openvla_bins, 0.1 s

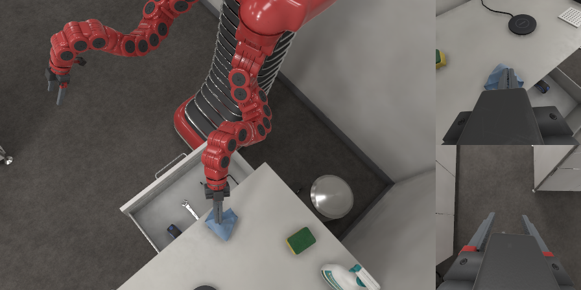R -613 -188 1199, -47 56 68, -59 -77 23, 60. L 1 259 1109, 3 92 39, -99 9 -13, 2. Camera 1395, 9 -35 -93

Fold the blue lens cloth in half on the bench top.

128 128 128 128 128 128 190 127 127 120 127 133 142 0
